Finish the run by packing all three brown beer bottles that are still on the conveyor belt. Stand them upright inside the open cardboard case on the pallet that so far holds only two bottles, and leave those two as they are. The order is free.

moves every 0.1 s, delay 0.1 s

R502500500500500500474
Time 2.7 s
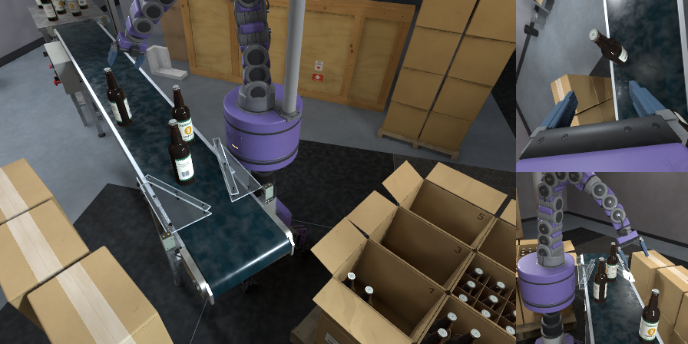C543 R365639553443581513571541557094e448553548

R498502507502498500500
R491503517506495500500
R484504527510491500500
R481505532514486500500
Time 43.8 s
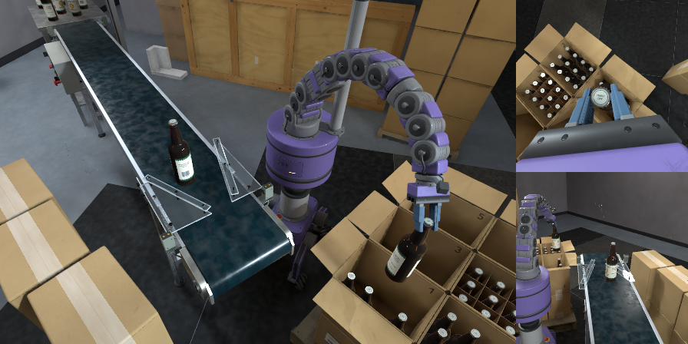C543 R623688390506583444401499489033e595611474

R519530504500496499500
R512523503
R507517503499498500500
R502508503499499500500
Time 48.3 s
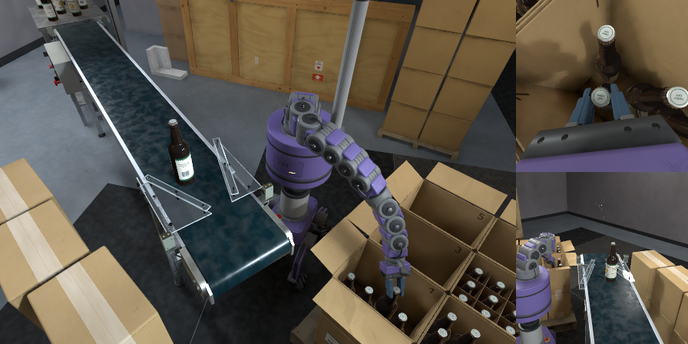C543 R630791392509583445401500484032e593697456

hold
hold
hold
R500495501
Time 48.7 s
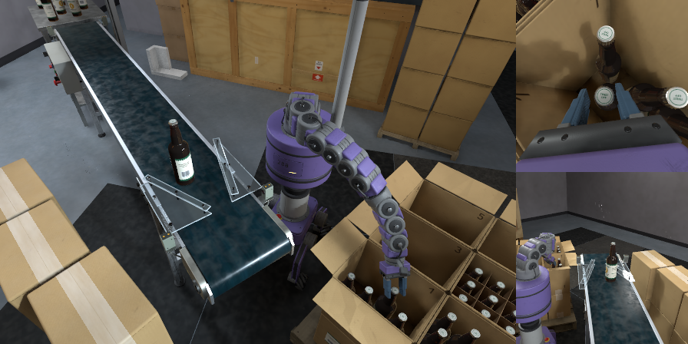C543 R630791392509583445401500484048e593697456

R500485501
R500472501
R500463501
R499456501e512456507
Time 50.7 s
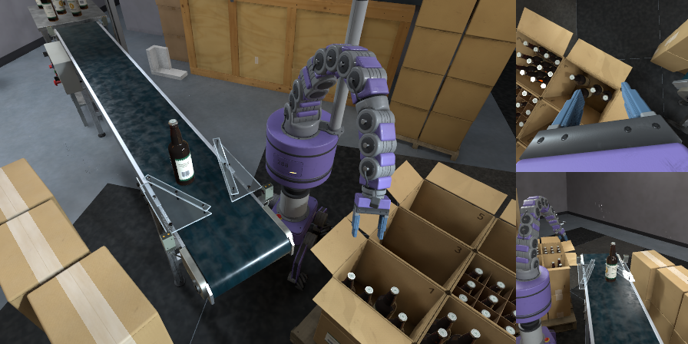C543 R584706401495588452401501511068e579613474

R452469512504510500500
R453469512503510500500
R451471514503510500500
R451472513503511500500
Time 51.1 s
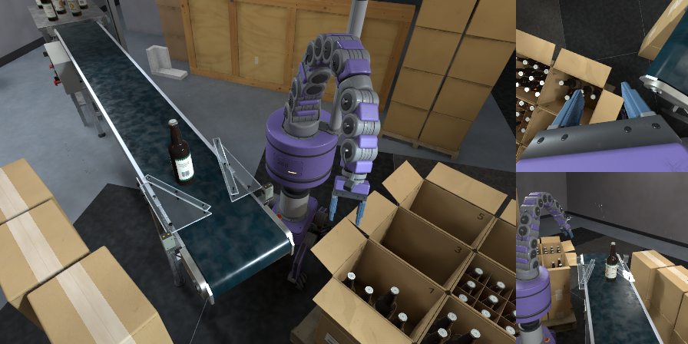C543 R564692405489590457403500525068e566602479

R451472515504511500500
R452473515504511500500
R451474516503511499500
R450473516503511499500e476485511
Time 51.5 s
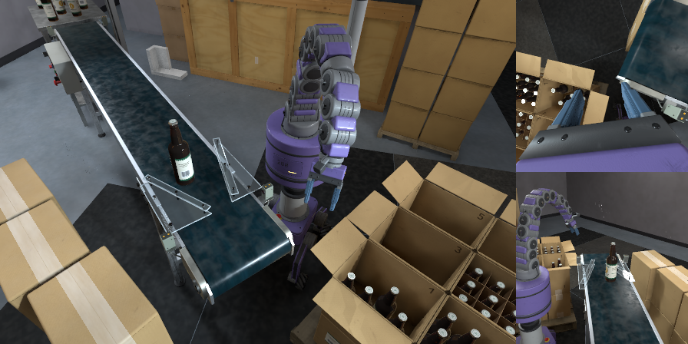C543 R543680410484592463408500539068e553594485

R451473517503512499500e478487510
R451474517503512500500
R451476519503512499500
R451476519503512499500
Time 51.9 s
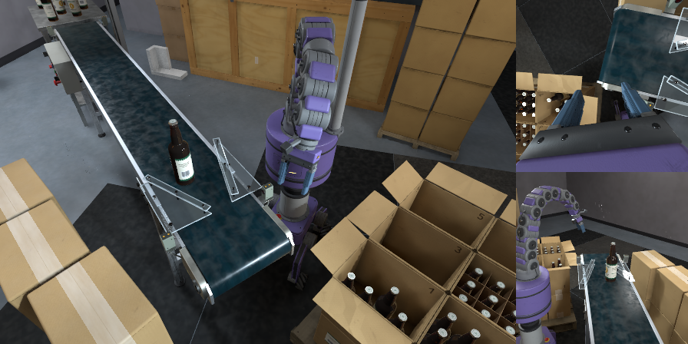C543 R523668417480593469416500554068e542588490

R451477520503512499500
R451477522503512499500
R451478523503512499500
R451478524502513499500
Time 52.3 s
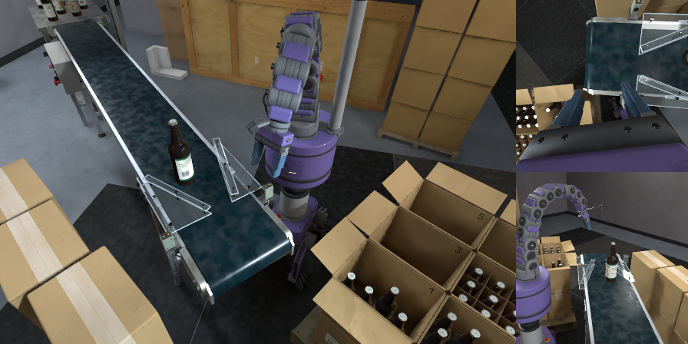C543 R503658425478595476426500568068e530584495

R452479525502513498500
R452480528502513498500
R452481528502513499500
R453482530503513499500
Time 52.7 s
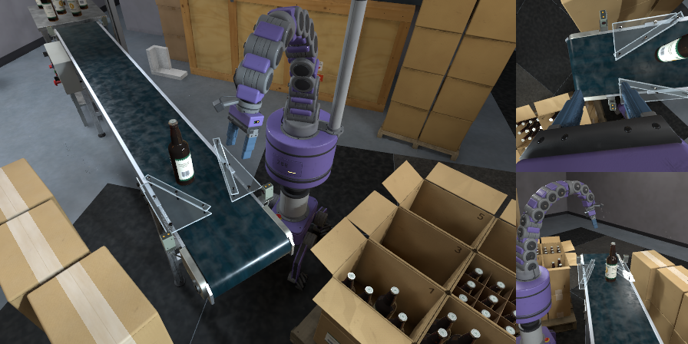C543 R482648435477596482440501580068e520581500

R454482530502512498500
R455484533502512498500
R455484535501513499500
R457486537501513499500
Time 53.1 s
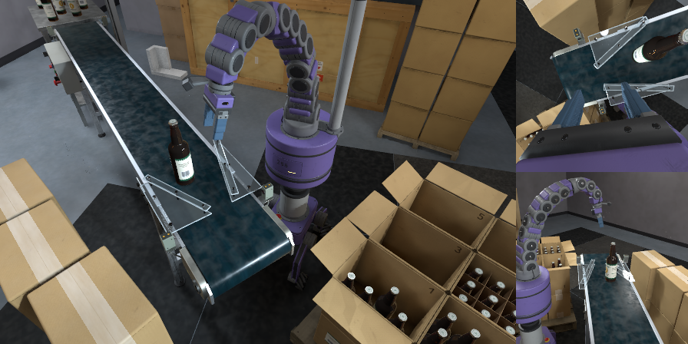C543 R461639449477597489457501590068e507580504

R458487540501513499500
R459490542502513499500
R461494542502513498500
R464500540501512499500
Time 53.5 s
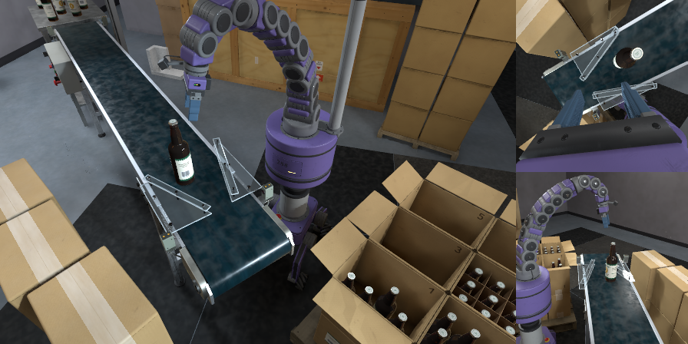C543 R444634465478597494475500597068e498581509

R468508537501511499500
R475514530501508499500
R483520519500506500500
R490518510
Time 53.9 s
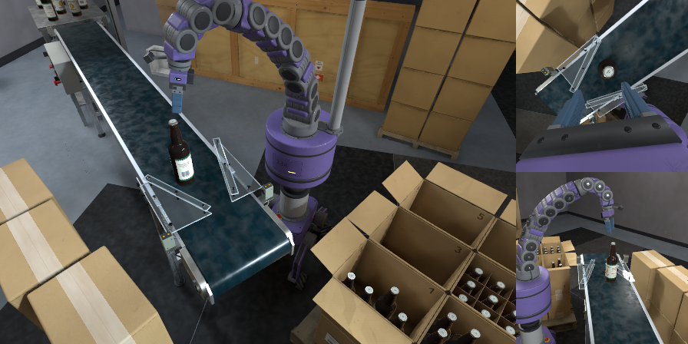C543 R433638477480598497486500599068e491583513

R497510505500501500500
hold
hold
hold
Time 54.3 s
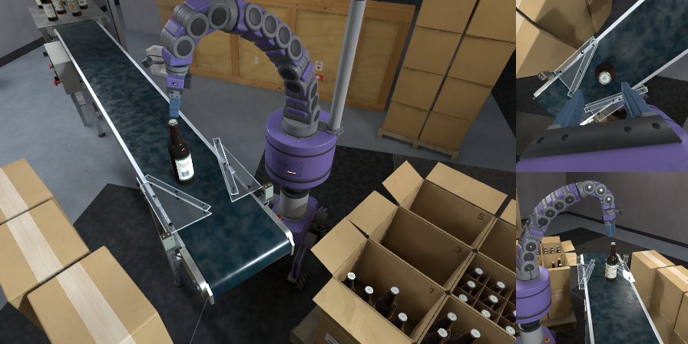C543 R431642478480598497488500599068e489584515

hold
hold
R503501500
hold
R503500500
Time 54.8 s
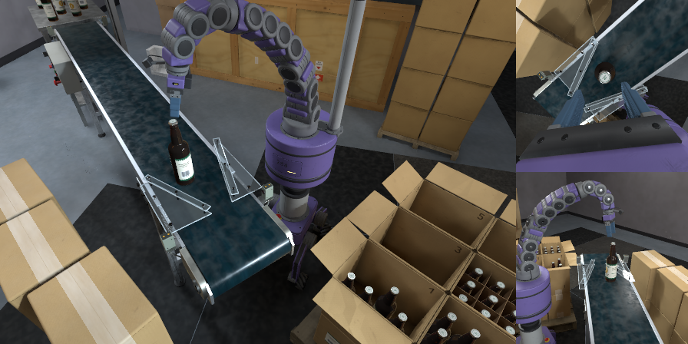C543 R431642478480598497488500599068e489584515

R502500500
hold
hold
R499506502
R495516505
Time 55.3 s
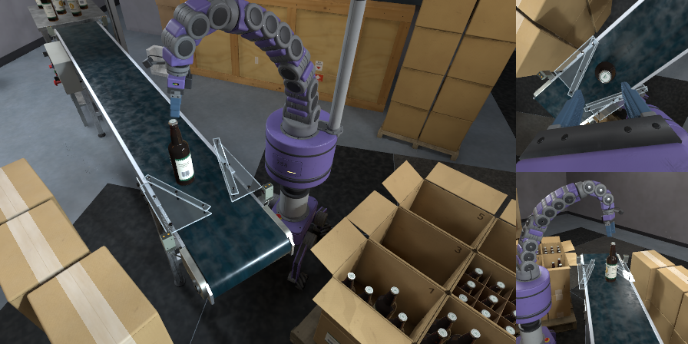C543 R431643478480598497488500599068e489584515

R491524506500500501500
R490529505500500501490
R493532503
R494530501500500500485
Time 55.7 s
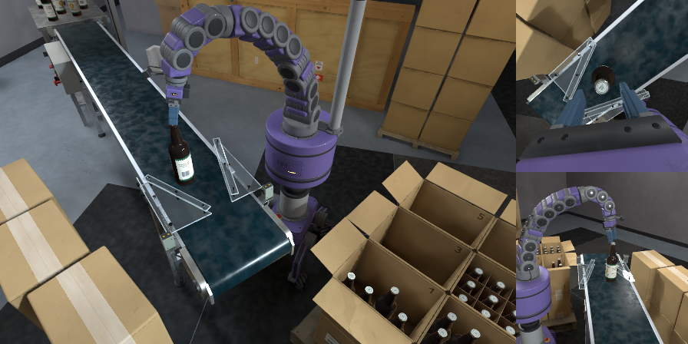C543 R427653480479598498488500599059e486587517

R496525501
R497519501
R499511500
hold
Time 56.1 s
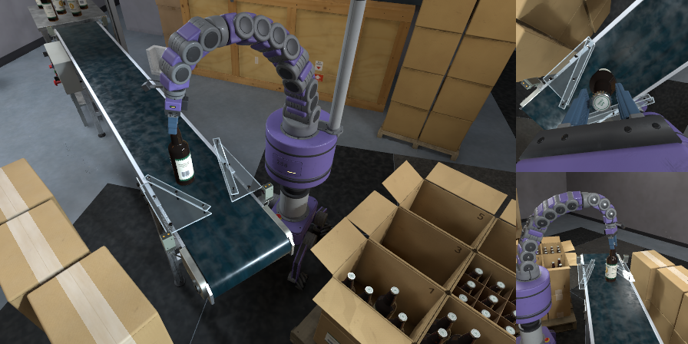C543 R425663479479598498488499599048e483592517

hold
R502500501500500501460
R501500501500500501460
R501500501500500500460
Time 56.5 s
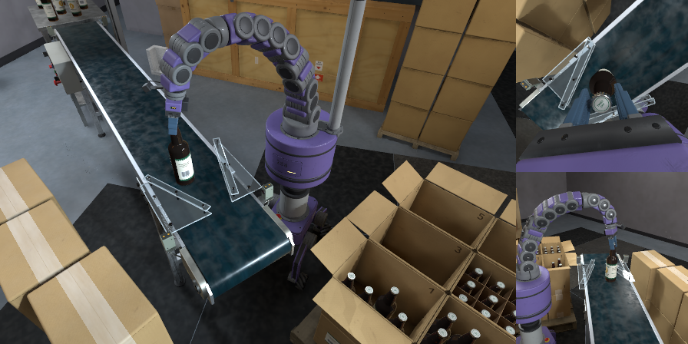C543 R425663479479598498488499599040e483592517

R502501500500500500464
hold
hold
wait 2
R501493501
